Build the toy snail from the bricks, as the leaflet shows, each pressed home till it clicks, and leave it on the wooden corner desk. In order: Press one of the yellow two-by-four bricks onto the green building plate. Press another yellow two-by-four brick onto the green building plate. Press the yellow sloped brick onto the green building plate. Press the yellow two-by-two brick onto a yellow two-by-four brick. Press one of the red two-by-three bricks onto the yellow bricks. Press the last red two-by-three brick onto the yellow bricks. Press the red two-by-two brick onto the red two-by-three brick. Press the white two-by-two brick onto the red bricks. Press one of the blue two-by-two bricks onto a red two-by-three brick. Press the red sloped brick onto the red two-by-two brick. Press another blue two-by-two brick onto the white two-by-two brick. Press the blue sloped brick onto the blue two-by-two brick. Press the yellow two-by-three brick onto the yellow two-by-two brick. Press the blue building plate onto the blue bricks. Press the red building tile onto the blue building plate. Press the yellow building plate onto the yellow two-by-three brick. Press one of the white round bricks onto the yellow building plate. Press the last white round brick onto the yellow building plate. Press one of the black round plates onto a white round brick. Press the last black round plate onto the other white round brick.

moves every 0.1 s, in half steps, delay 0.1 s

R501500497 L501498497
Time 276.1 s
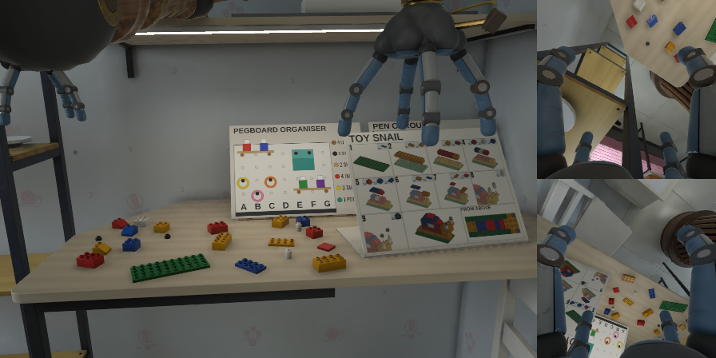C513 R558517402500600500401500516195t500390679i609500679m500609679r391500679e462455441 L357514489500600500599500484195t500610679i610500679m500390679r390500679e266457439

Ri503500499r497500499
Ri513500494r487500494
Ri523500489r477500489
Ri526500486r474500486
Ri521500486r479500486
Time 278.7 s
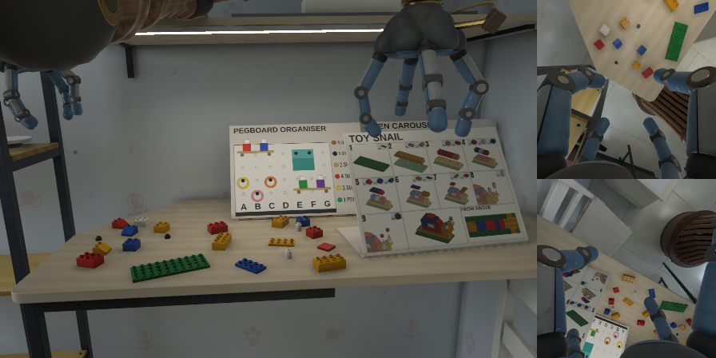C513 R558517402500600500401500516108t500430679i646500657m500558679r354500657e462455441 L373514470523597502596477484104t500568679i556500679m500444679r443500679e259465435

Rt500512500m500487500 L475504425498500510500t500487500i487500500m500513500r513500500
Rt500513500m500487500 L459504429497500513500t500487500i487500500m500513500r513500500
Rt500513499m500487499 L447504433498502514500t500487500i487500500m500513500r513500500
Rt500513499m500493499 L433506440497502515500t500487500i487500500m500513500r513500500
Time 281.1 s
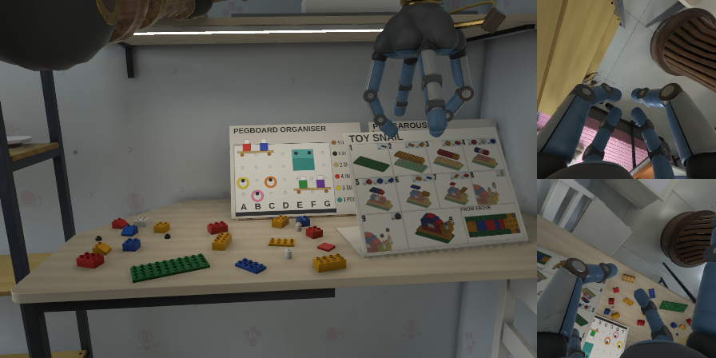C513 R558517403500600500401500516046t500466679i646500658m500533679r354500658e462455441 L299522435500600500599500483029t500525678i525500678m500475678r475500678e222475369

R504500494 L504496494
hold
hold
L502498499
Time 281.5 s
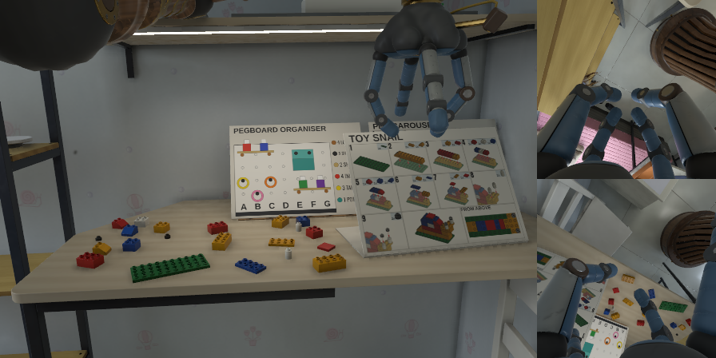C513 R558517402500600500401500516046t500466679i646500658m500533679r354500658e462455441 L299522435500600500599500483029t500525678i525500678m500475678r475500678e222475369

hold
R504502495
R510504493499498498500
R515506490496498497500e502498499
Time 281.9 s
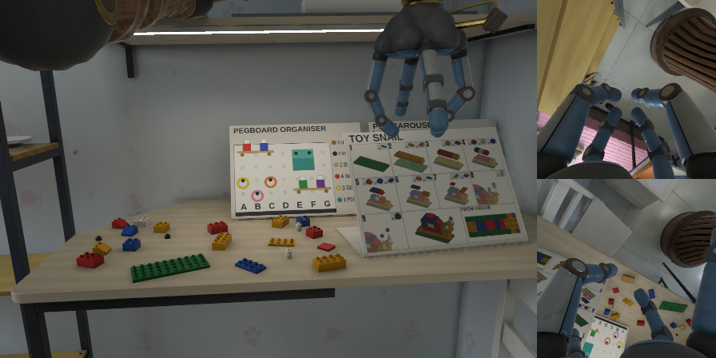C513 R558518402500600500401500516046t500466679i646500658m500533679r354500658e463455441 L299522435500600500599500483029t500525678i525500678m500475678r475500678e222475369

R520508485494496496500e504494498
R523510484493496495500e504494498
R528514481494494492500e505494497
R534516478491494491500e510496497
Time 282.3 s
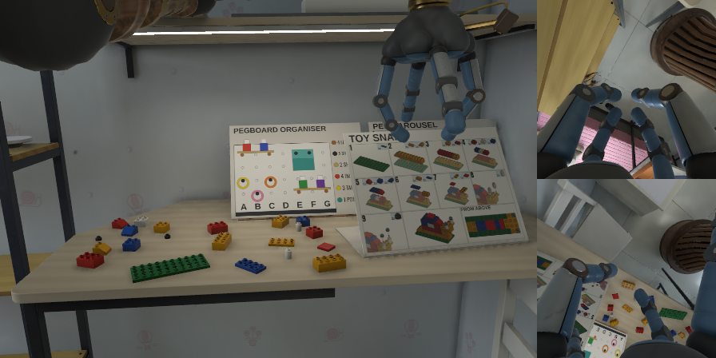C513 R562519399503600496401503514046t500466679i646500658m500533679r354500658e464454440 L299522435500600500599500483029t500525678i525500678m500475678r475500678e222475369

R537516476489492492500e508494498
R542518476488490490500e510492497
R546518476487490489500e510494497
R548516475486488487500e509490495
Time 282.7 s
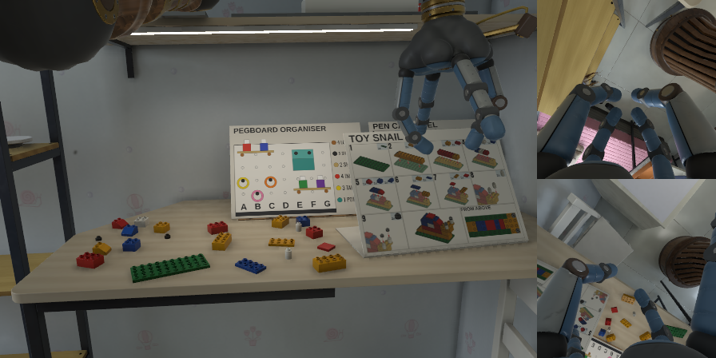C513 R570523395509599488401510507046t500466679i646500658m500533679r354500658e467451439 L299522435500600500599500483029t500525678i525500678m500475678r475500678e222475369

R553516475486486485500e509490495
R556516478486486485500e511488495
R560516481485484483500e512488494
R562514484485482483500e511488495
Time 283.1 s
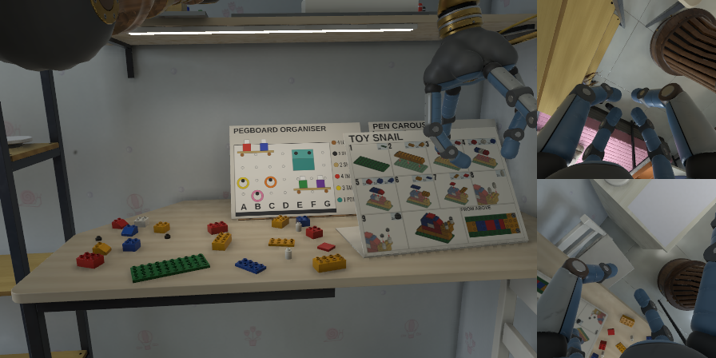C513 R582527389520596479402520495046t500466679i646500658m500533679r354500658e471448438 L299522435500600500599500483029t500525678i525500678m500475678r475500678e222475369

R562512486484480481500e512486494
R567510490483478480500e512488494
R568506497485478479500e512484492
R568504501485478479500e513486491
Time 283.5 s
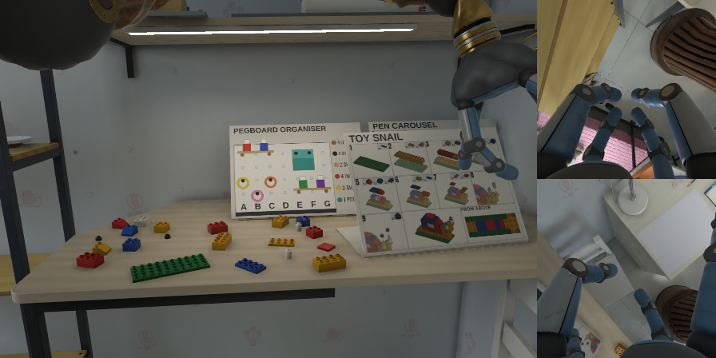C513 R597530387536589472407530477046t500466679i646500658m500533679r354500658e475444436 L299522435500600500599500483029t500525678i525500678m500475678r475500678e222475369

R565500505485480476500e512490494
R564500506487482475500e509492495
R558500504486484473500e512498496
R554498499487486471500e508502498
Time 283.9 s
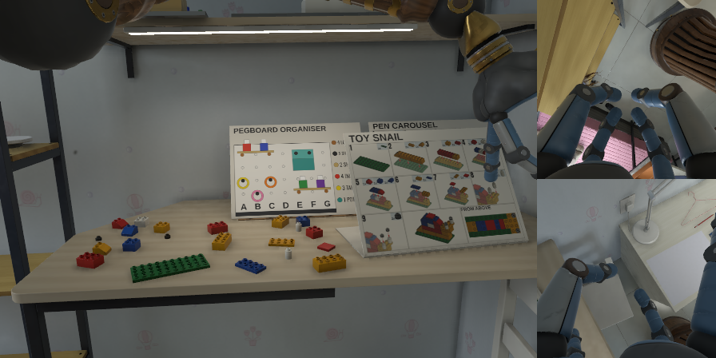C513 R612530387554578469418541460046t500466679i646500658m500533679r354500658e479441433 L299522435500600500599500483029t500525678i525500678m500475678r475500678e222475369

R548494498491488469500e507506501
R542494494492490471500e507508501
R538492494490492471500e507508501
R534488496489492470500
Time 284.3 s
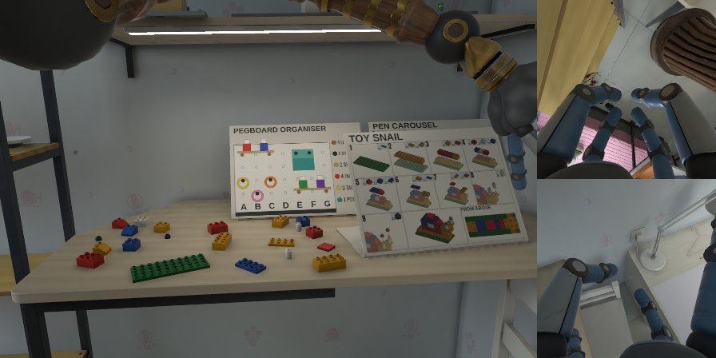C513 R624528388572562469432553449046t500466679i646500658m500533679r354500658e482442433 L299522435500600500599500483029t500525678i525500678m500475678r475500678e222475369

R529486499492492471500
R522486500492494471500
R519484502491494473500e505520506
R515482503491492473500e508512503
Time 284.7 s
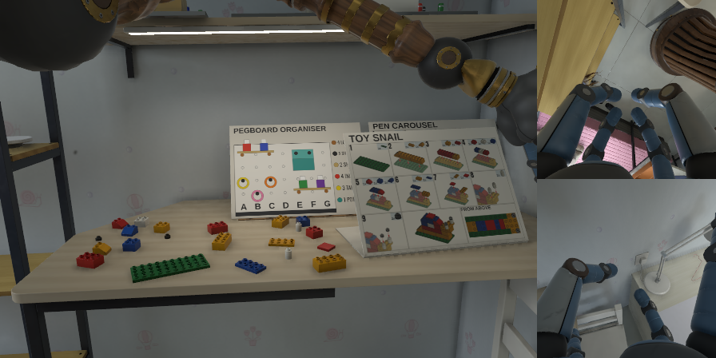C513 R631525388585543468447562442046t500466679i646500658m500533679r354500658e484443433 L300522435500600500599500483029t500525678i525500678m500475678r475500678e222475369

R512480501492492475500e508514503
R506482504493494477500e507512501
R505482504493494477500e507512501
R501482506493494477500e508514503
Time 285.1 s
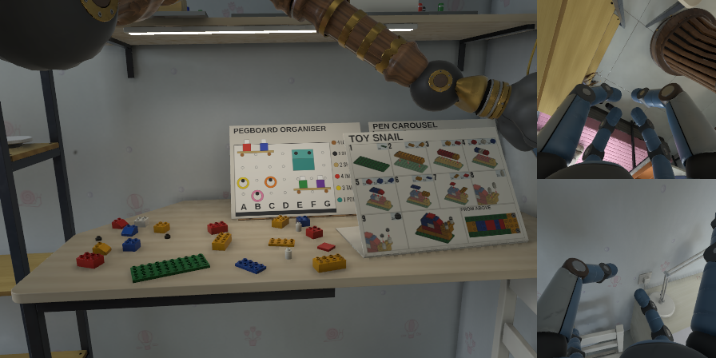C513 R633520389593524471462566435046t500466679i646500658m500533679r354500658e486444432 L300522435500600500599500483029t500525678i525500678m500475678r475500678e222475369

R498482505494496479500e507508501
R497482504493496481500e505510502
R496484505494496483500e505512502
R494484505494496485500e505510502
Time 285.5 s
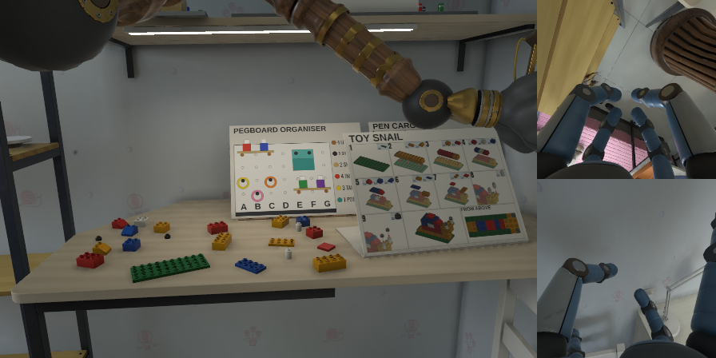C513 R633516391596509473474568431046t500466679i646500658m500533679r354500658e488445432 L300522435500600500599500483029t500525678i525500678m500475678r475500678e222475369

R494488505495496487500e505510502
R495488503495496487500e505510502
R495490503496498488500e504506500
R495492503498498492500e503506501
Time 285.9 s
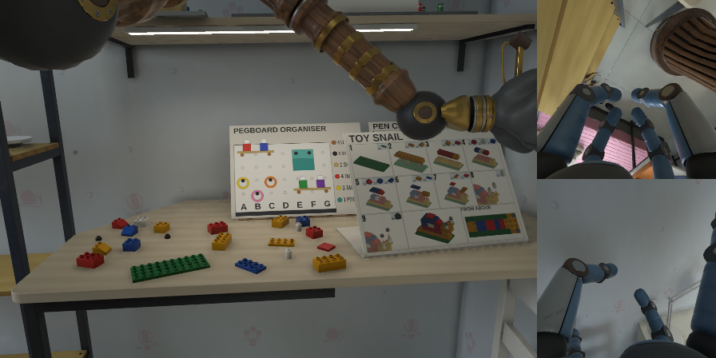C513 R632511393597496476485567427046t500466679i646500658m500533679r354500658e489446432 L299522435500600500599500483029t500525678i525500678m500475678r475500678e222475369

R496492500499498494500e501506502
R497494499499498494500e503506501
hold
hold
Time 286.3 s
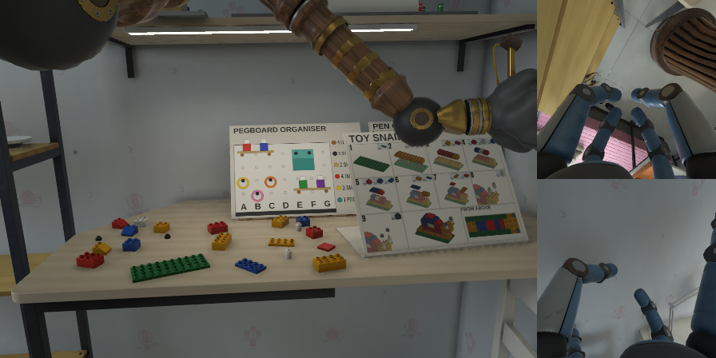C513 R631510394597490477490566426046t500466679i646500658m500533679r354500658e489446432 L299522435500600500599500483029t500525678i525500678m500475678r475500678e222475369

R502502513493492504500e483514511
R501506529487484509500e470530520
R497508542481476512500e461538525
R493512553476470515500e460538523
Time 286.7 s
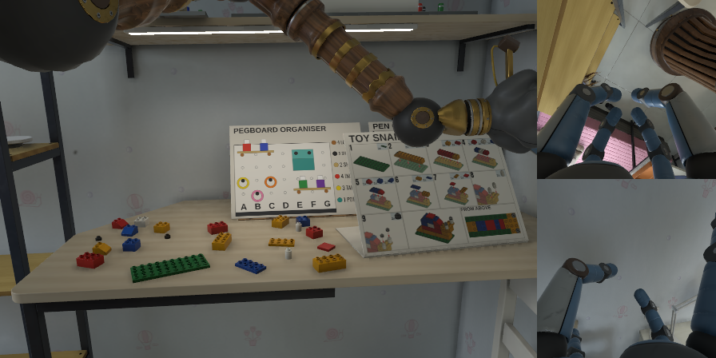C513 R631510397598492484493562422046t500466679i646500658m500533679r354500658e486450434 L300522435500600500599500483029t500525678i525500678m500475678r475500678e222475369

R487520558472464516500e469520514
R480528557471460517500e486498503
R470534556470460520500e484500504
R462540553470460520500e486494503
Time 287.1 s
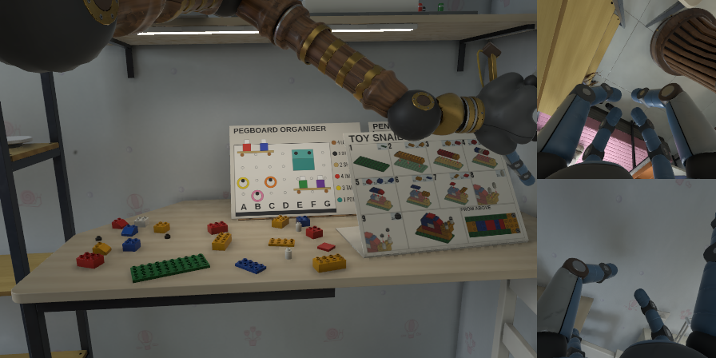C513 R628515412599503511508544411046t500466679i646500658m500533679r354500658e480454437 L299522435500600500599500483029t500525678i525500678m500475678r475500678e222475369

R454542551470460520500e492482497
R448542547470458520500e486498503
R441546539470458520500e487502505
R434552529470458520500e497492499
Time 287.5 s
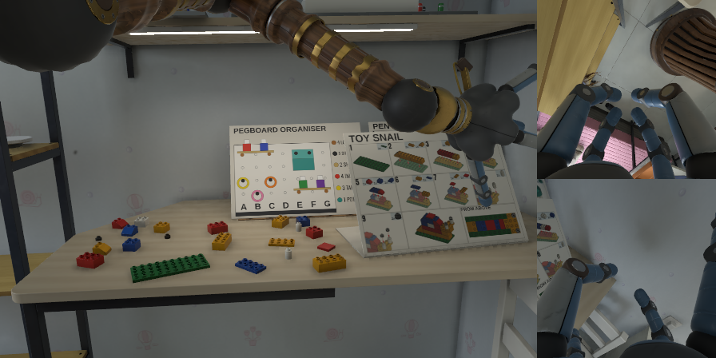C513 R619524423592521533527527408046t500466679i646500658m500533679r354500658e476453438 L299522435500600500599500483029t500525678i525500678m500475678r475500678e222475369

R427554520470458520500e500482496
R421554512471460522500e499482494
R414548504471460522500e495482496
R412544496470460520500e494484496
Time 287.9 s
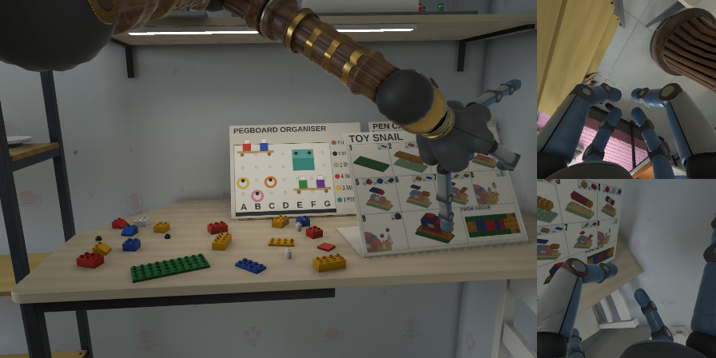C513 R600538430571546553555510417046t500466679i646500658m500533679r354500658e474451438 L299522435500600500599500483029t500525678i525500678m500475678r475500678e222475369

R420540489473462518500
R433534487478468518500
R452524486484478513500
R469516489488486508500
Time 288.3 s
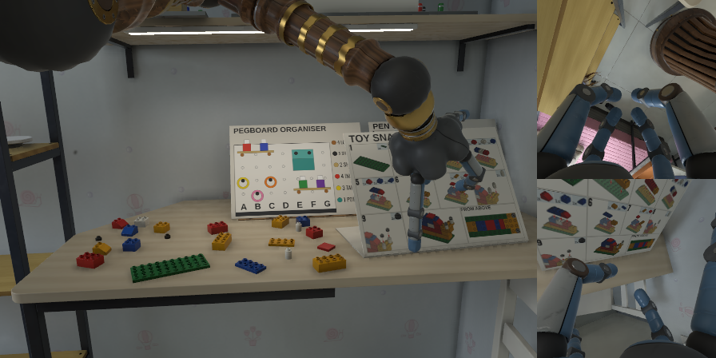C513 R583547429551564557573503432046t500466679i646500658m500533679r354500658e472450438 L299522435500600500599500483029t500525678i525500678m500475678r475500678e222475369

R486508494496492505500
R498502496499496503500
hold
hold
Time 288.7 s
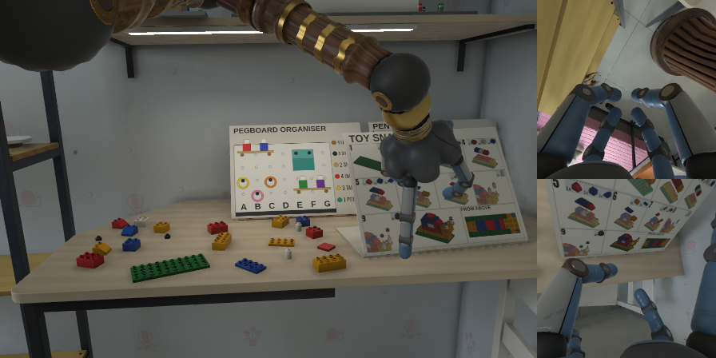C513 R577550428542571557579502439046t500466679i646500658m500533679r354500658e472450438 L299522435500600500599500483029t500525678i525500678m500475678r475500678e222475369

hold
hold
R502498499
Re499492498
R502500499
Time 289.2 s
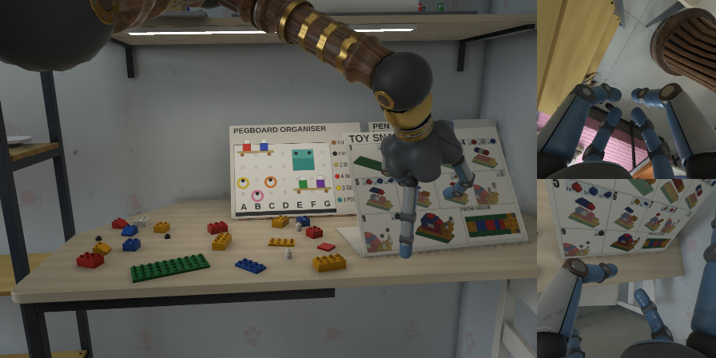C513 R577550428542571557579502439046t500466679i646500658m500533679r354500658e472450438 L299522435500600500599500483029t500525678i525500678m500475678r475500678e222475369

hold
hold
hold
Re488528511
Re476554519
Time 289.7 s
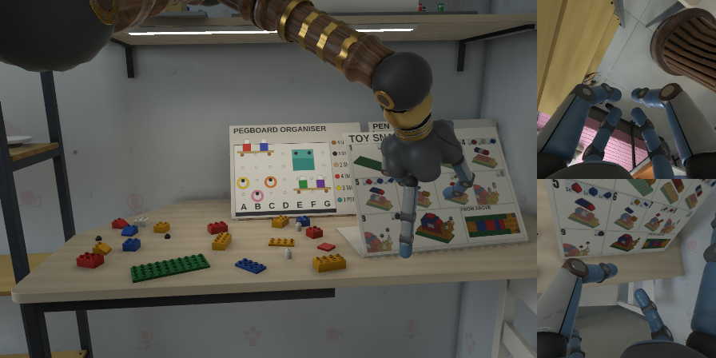C513 R577550428542571557579502439046t500466679i646500658m500533679r354500658e472449438 L299522435500600500599500483029t500525678i525500678m500475678r475500678e222475369

Re474564520
Re475568517
Re476568515
Re477570512
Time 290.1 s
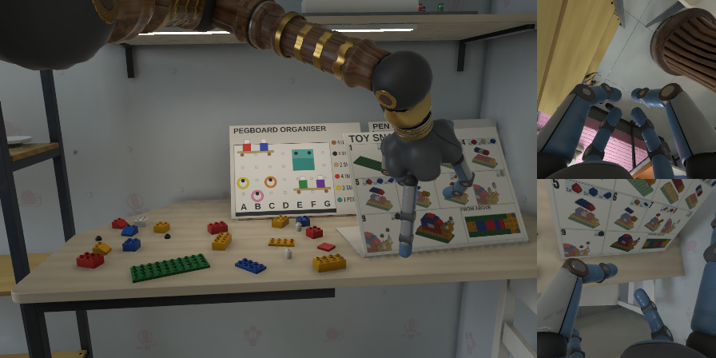C513 R577550428542571556579502439046t500466679i646500658m500533679r354500658e467462442 L299522435500600500599500483029t500525678i525500678m500475678r475500678e222475369

Re480568510
Re481570507
Re484570504
Re485572501
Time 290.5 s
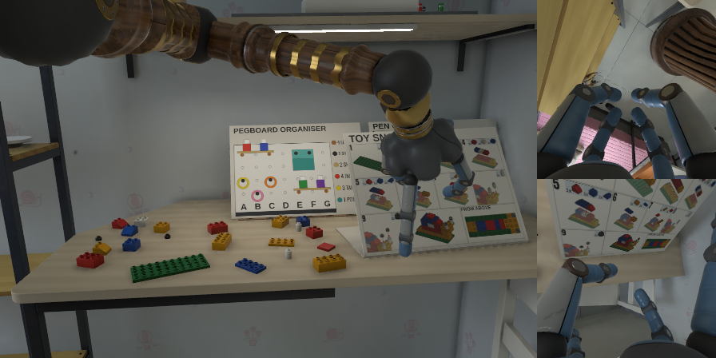C513 R577550428542571556579502439046t500466679i646500658m500533679r354500658e463477444 L299521435500600500599500483029t500525678i525500678m500475678r475500678e222474369

Re486570498
Re487572496
Re487574493
Re488574490
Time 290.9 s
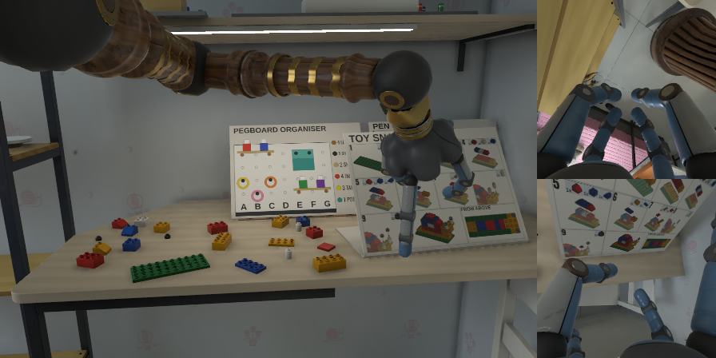C513 R577550428542571556579502439046t500466679i646500658m500533679r354500658e460492443 L299522435500600500599500483029t500525678i525500678m500475678r475500678e222475369

Re494568488
Re493568486
Re494570483
Re497566481
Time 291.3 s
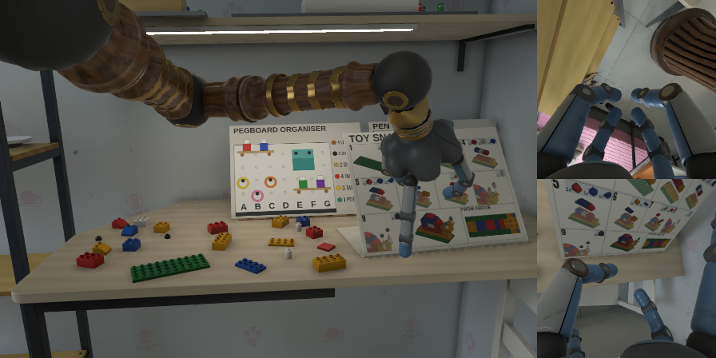C513 R577550428542571556579502439046t500466679i646500658m500533679r354500658e459508441 L299522435500600500599500483029t500525678i525500678m500475678r475500678e222475369

R503500496e498566479
Re499566476
Re501564475
Re502560474
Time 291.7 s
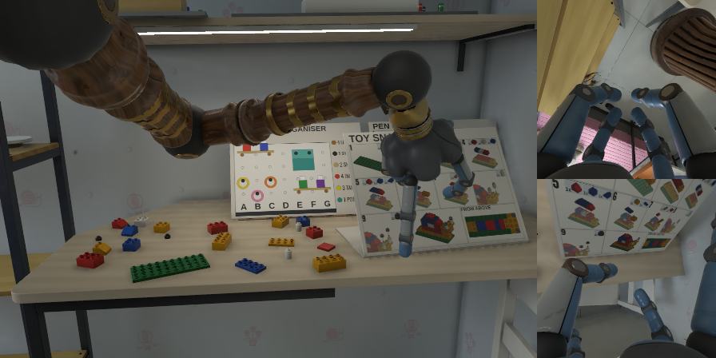C513 R577550428542571556579502438046t500466679i646500658m500533679r354500658e459523436 L299522435500600500599500483029t500525678i525500678m500475678r475500678e222475369

Re503560471
Re504560469
Re505558466
Re507556465
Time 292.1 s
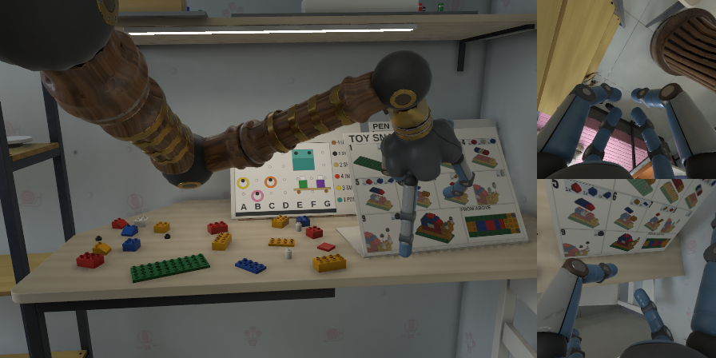C513 R577550428542571556579502438046t500466679i646500658m500533679r354500658e460536430 L299522435500600500599500483029t500525678i525500678m500475678r475500678e222475369

Re509554464
Re510552463
Re506536472
hold
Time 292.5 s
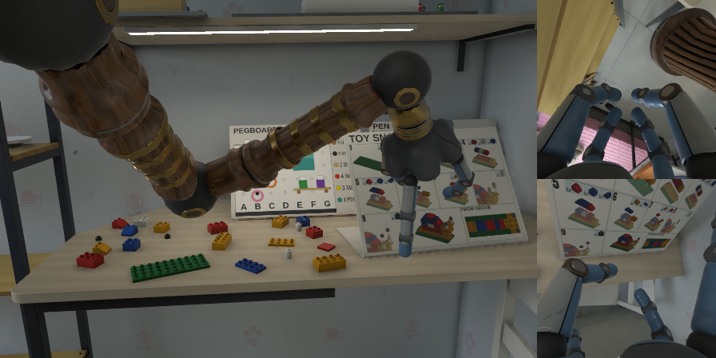C513 R577550428542571556579502438046t500466679i646500658m500533679r354500658e462548422 L299522435500600500599500483029t500525678i525500678m500475678r475500678e222475369

hold
hold
Re503518487
Re510540468
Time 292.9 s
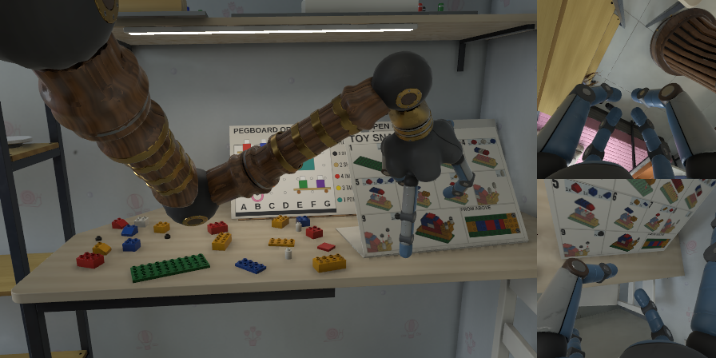C513 R577550428542571557579502439046t500466679i646500658m500533679r354500658e462550420 L299522435500600500599500483029t500525678i525500678m500475678r475500678e222475369

Re515552454
Re516552449
Re518548448
Re519544450
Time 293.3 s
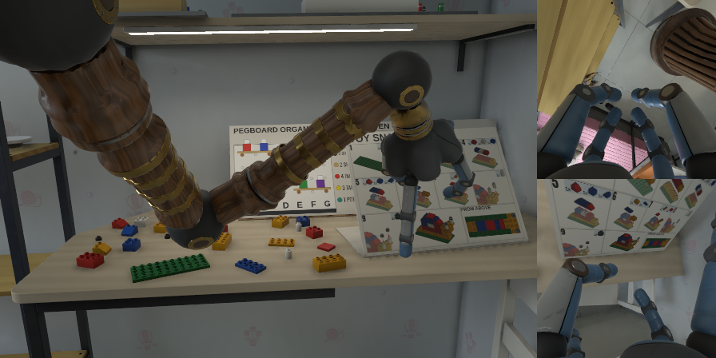C513 R577550428542571556579502438046t500466679i646500658m500533679r354500658e466560411 L299522435500600500599500483029t500525678i525500678m500475678r475500678e222475369

Re519542450
Re521538449
Re521534449
Re520532451
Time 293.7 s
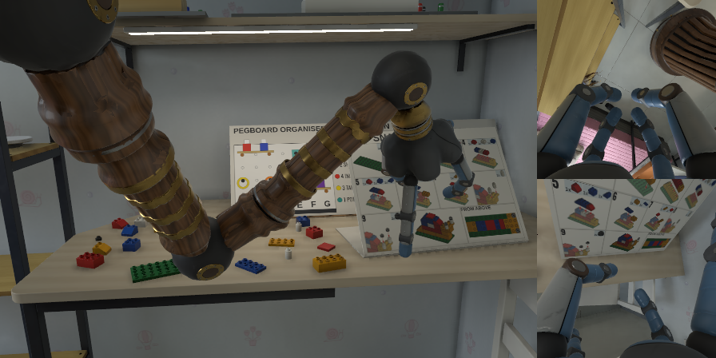C513 R577550428542571556579502438046t500466679i646500658m500533679r354500658e471569400 L299522435500600500599500483029t500525678i525500678m500475678r475500678e222475369

Re520528451
Re521526453
Re519522454
Re518520457
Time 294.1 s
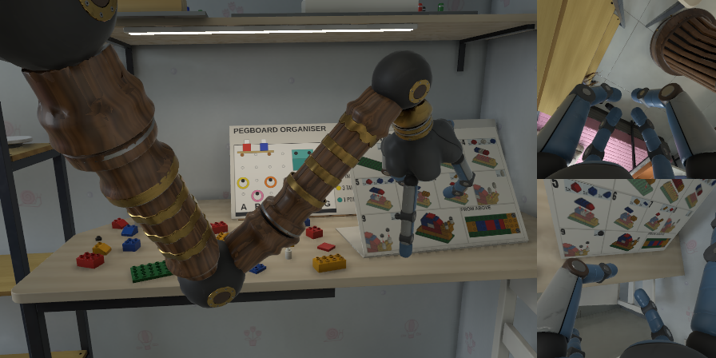C513 R577550428542571556579502438046t500466679i646500658m500533679r354500658e476575389 L299522435500600500599500483029t500525678i525500678m500475678r475500678e222475369

Re519518459
Re519516459
Re518514461
Re518512464
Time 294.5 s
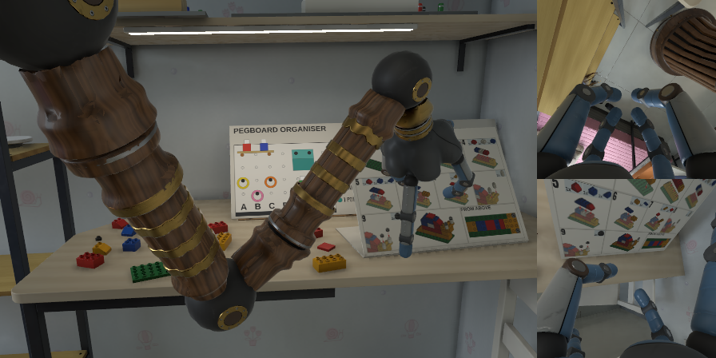C513 R577550428542571556579502438046t500466679i646500658m500533679r354500658e480578380 L299522435500600500599500483029t500525678i525500678m500475678r475500678e222475369

Re516512465
Re515508468
R501500497
hold
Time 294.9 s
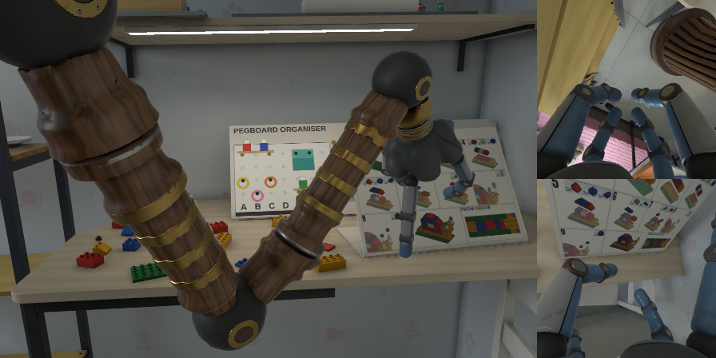C513 R577550428542571556579502438046t500466679i646500658m500533679r354500658e484581372 L299522435500600500599500483029t500525678i525500678m500475678r475500678e222475369

hold
hold
R495506494495486498500
R489512492487474497500
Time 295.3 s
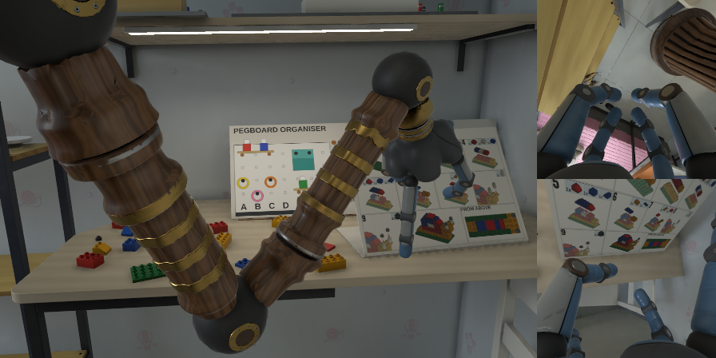C513 R577550428542571557579502439046t500466679i646500658m500533679r354500658e484581372 L299522435500600500599500483029t500525678i525500678m500475678r475500678e222475369

R487512493487472496500
R491508496489474497500
R491508496491476496500
R491508496491478496500e518500486
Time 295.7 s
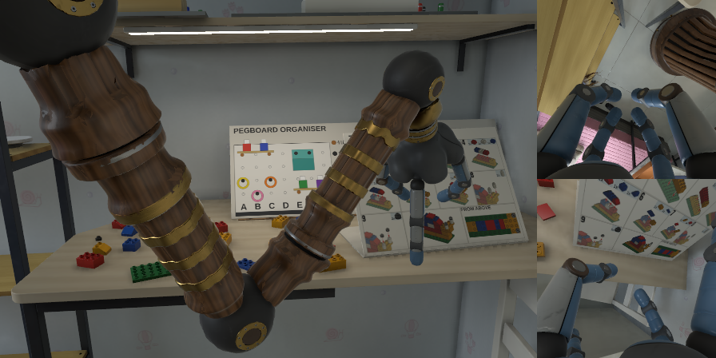C513 R574553427532575558591494458046t500466679i646500658m500533679r354500658e487580371 L299522435500600500599500483029t500525678i525500678m500475678r475500678e222475369

R489508497491478496500e528504468
R493506495491478496500e534504456
R494504496493480495500e533500451
R493504499493480495500e530500453
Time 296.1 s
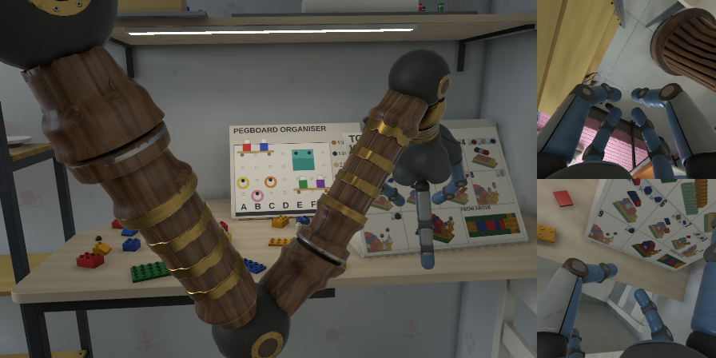C513 R571555427526578557595488473046t500466679i646500658m500533679r354500658e492581365 L299522435500600500599500483029t500525678i525500678m500475678r475500678e222475369

R491506500493480495500e530498458
R491506500493480495500e527498461
R491506500493478495500e528496463
R487508502491468491500e534492460
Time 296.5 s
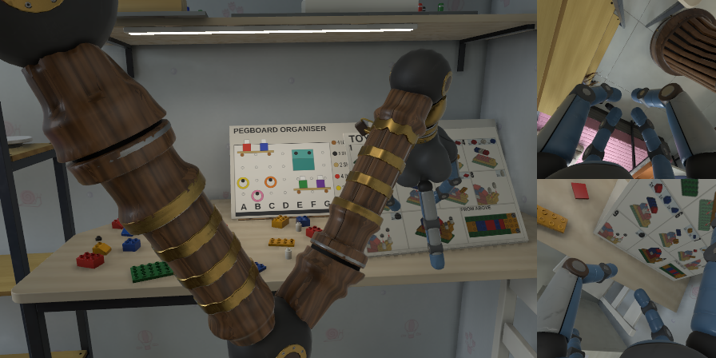C513 R569556427521581555598481491046t500466679i646500658m500533679r354500658e498581355 L299522435500600500599500483029t500525678i525500678m500475678r475500678e222475369

R485510506486458487500e539488458
R481514507482454482500e542484458
R479518511480450479500e543482462
R476518515478446480500e545478466
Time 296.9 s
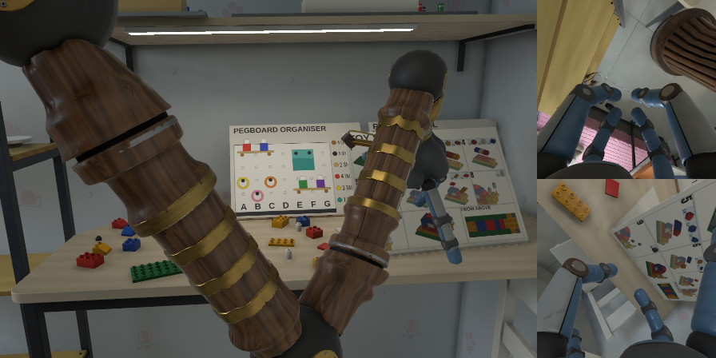C513 R565559429514585550592470525046t500466679i646500658m500533679r354500658e506578346 L300522435500600500599500483029t500525678i525500678m500475678r475500678e222475369

R473518518476446479500e546472472
R473520518476448479500e547470478
R472524519477448481500e547470483
R467526519476448483500e549464486
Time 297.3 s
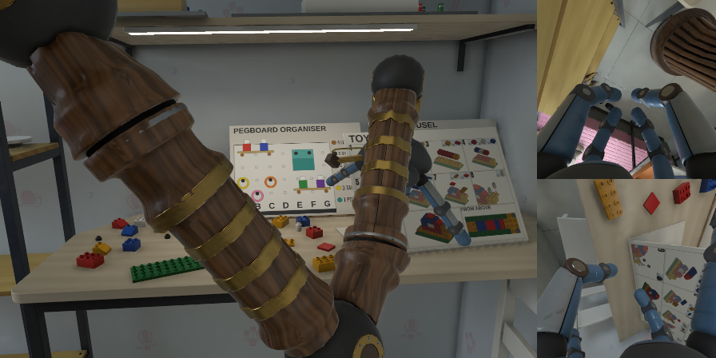C513 R559565433512592538567465565046t500466679i646500658m500533679r354500658e516573339 L300522435500600500599500483029t500525678i525500678m500475678r475500678e222475369

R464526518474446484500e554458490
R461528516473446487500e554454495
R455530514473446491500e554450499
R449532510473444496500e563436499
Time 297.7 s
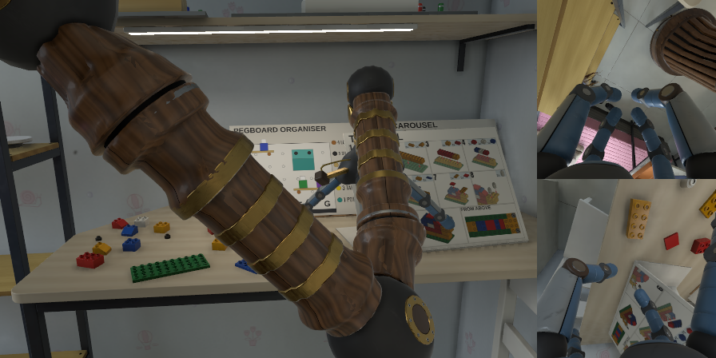C513 R551571437511596525534473590047t500466679i646500658m500533679r354500658e527564337 L300522435500600500599500483029t500525678i525500678m500475678r475500678e222475369

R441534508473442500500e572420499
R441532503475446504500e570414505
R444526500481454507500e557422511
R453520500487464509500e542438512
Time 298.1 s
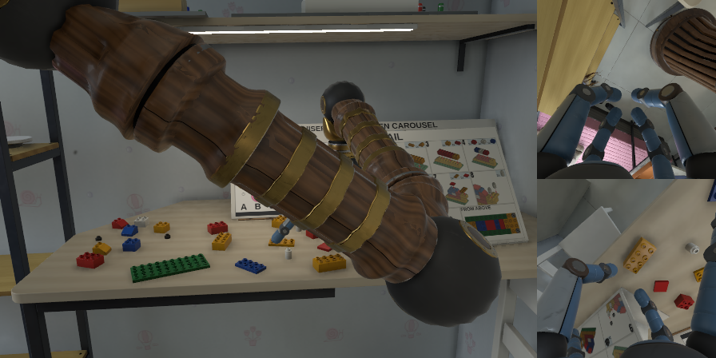C513 R537580438505600506488495599046t500466679i646500658m500533679r354500658e542547337 L300522435500600500599500483029t500525678i525500678m500475678r475500678e222475369

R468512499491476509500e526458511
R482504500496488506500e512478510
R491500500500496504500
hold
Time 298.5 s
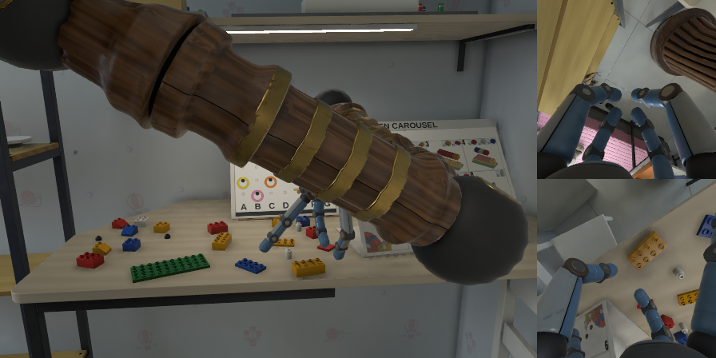C513 R531583438501600500472501596046t500466679i646500658m500533679r354500658e549537338 L300522435500600500599500483029t500525678i525500678m500475678r475500678e222475369

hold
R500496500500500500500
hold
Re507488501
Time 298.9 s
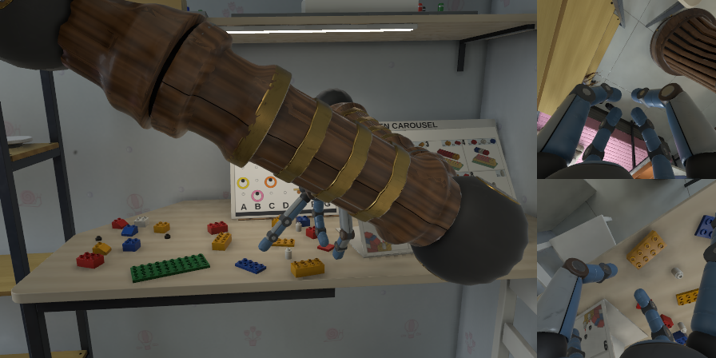C513 R531582438500600500472500596046t500466679i646500658m500533679r354500658e549537339 L300522435500600500599500483029t500525678i525500678m500475678r475500678e222475369

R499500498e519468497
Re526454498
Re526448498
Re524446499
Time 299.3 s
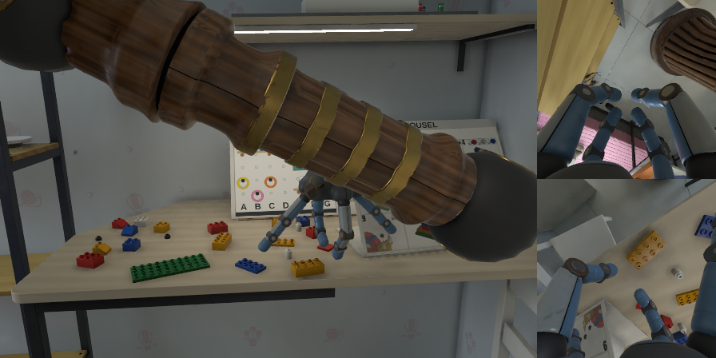C513 R531583438500600500472501596046t500466679i646500658m500533679r354500658e552531338 L300522435500600500599500483029t500525678i525500678m500475678r475500678e222475369

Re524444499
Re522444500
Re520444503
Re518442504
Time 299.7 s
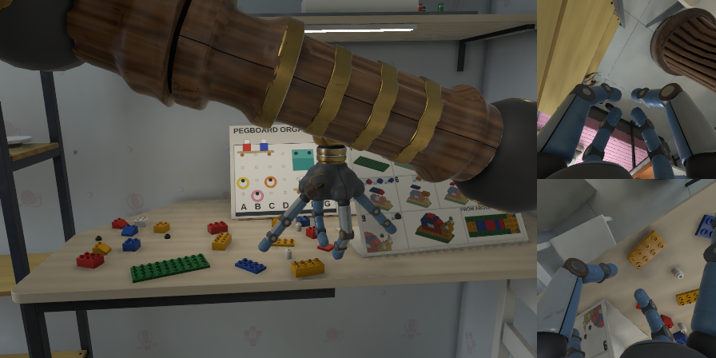C513 R531583438500600500472501596046t500466679i646500658m500533679r354500658e558519338 L300522435500600500599500483029t500525678i525500678m500475678r475500678e222475369

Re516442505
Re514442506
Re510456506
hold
